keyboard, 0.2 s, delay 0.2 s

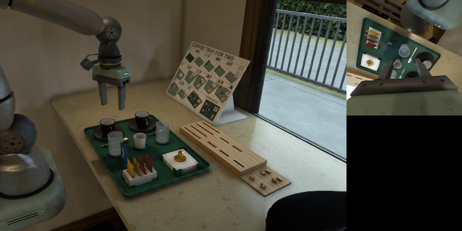R -179 371 853, 0 100 -1, -87 1 50, 61. Base. Camera 566, 1 43 90, 100 -3 0

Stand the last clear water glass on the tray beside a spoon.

> r1 s1
